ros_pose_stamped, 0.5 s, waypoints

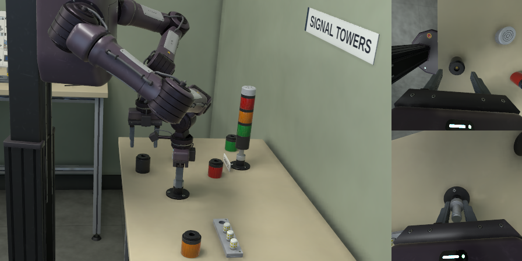R 359 -14 805, 0 0 -100, -5 100 0, 30. L 228 144 861, 0 0 -100, 98 19 0, 68. Base. Camera 382 -1548 1538, 1 94 -34, 100 2 8
right_pose: {position: {x: 0.3589, y: -0.0142, z: 0.8054}, orientation: {x: -0.027, y: 1.000, z: -0.001, w: 0.002}}
right_gripper: {position: 0.0304}
left_pose: {position: {x: 0.2284, y: 0.1438, z: 0.8613}, orientation: {x: -0.636, y: -0.772, z: 0.000, w: 0.001}}
left_gripper: {position: 0.0682}
base: {forward: 0.0000, left: 0.0000, turn_left: 0.000}

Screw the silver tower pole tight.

right_pose: {position: {x: 0.3585, y: -0.0140, z: 0.8038}, orientation: {x: -0.028, y: 1.000, z: -0.002, w: 0.001}}
right_gripper: {position: 0.0444}
left_pose: {position: {x: 0.2283, y: 0.1437, z: 0.8612}, orientation: {x: -0.636, y: -0.772, z: 0.000, w: 0.001}}
